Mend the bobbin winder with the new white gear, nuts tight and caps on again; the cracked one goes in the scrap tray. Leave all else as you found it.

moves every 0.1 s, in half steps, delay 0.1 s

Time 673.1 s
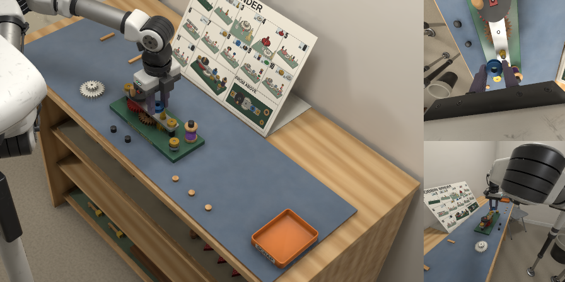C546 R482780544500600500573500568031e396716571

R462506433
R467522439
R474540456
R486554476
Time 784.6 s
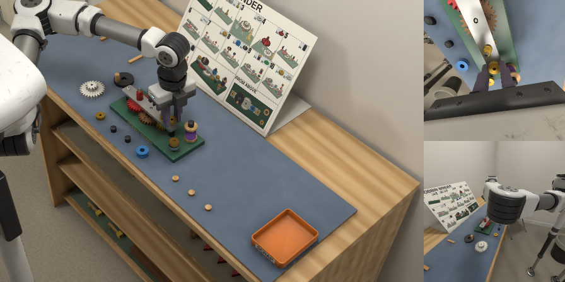C546 R492790544500600500577500564022e407734576

R500500500500438500500
R500500500500446500500
R497498500500454500500
R497498500500464500500
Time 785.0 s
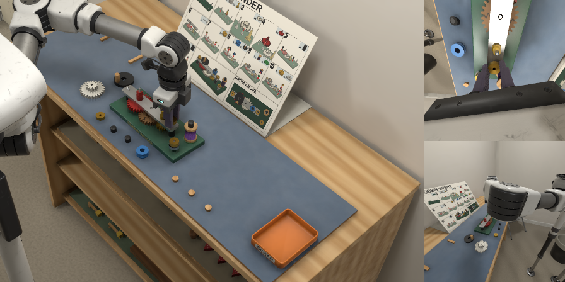C546 R492790544500600500542500591022e407732576

R500498500500480500500
hold
hold
hold
R500492500
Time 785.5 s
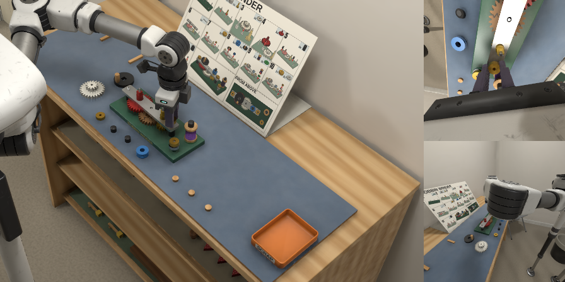C546 R491790544500600500530500595022e407731576

R499484502
R497472500
R495464493
R492464478500506500500
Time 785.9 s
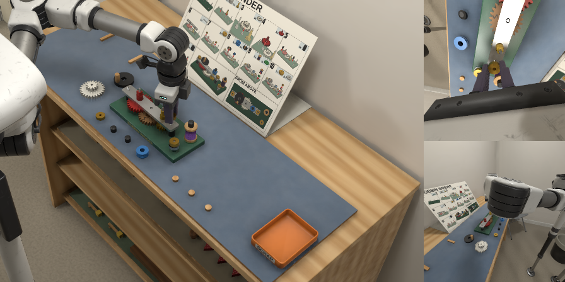C546 R491786544500600500530500595022e406729575

R488472461500514500500
R485486449500524500500
R484498443500532500500
R482502439500536500500
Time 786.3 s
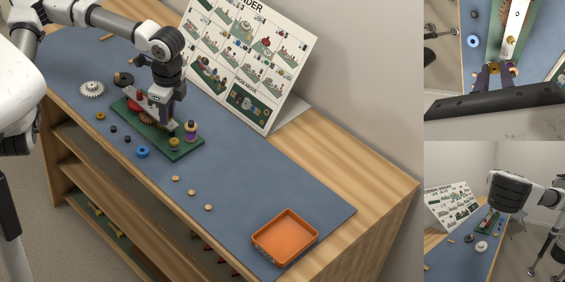C546 R488781535500600500542500591022e407726575

R482504436499536502500e520510501
R482514439499536502500
R485528446500534500500
R491544464500526500500
